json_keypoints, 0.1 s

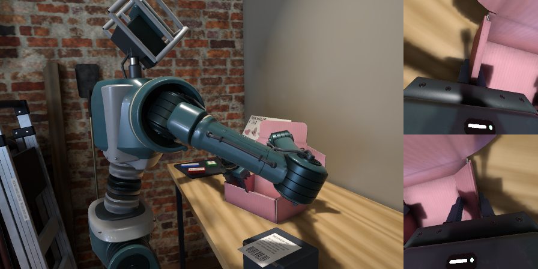R 462 -188 54, 25 7 -97, 16 -99 -3, 36. L 428 32 20, 40 7 -91, 17 -99 0, 9. Base. Camera -170 -824 404, 44 89 -14, 89 -45 -4
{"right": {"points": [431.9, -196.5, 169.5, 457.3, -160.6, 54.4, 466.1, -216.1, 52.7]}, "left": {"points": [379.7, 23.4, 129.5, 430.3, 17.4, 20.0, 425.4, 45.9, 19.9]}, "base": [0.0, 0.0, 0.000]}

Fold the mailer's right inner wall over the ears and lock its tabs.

{"right": {"points": [423.4, -204.3, 145.5, 462.0, -169.8, 33.7, 470.8, -225.0, 33.7]}, "left": {"points": [377.6, 23.7, 115.5, 431.5, 22.6, 7.8, 427.6, 43.7, 7.7]}}
